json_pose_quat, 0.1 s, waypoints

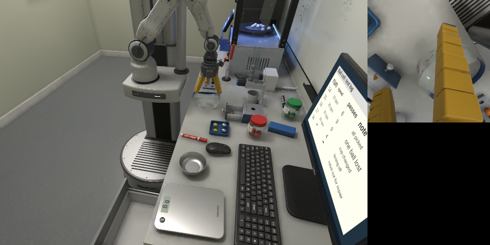R 65 346 844, 0 0 -100, -39 -92 0, 101. Camera 1029 416 1397, -76 -16 -63, -20 98 0
{"arm": {"position": [0.065, 0.346, 0.844], "rotation": [0.002, 0.980, -0.197, 0.001], "gripper": 0.101}}

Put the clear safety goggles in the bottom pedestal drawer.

{"arm": {"position": [0.050, 0.346, 0.819], "rotation": [0.000, 0.983, -0.186, 0.001]}}
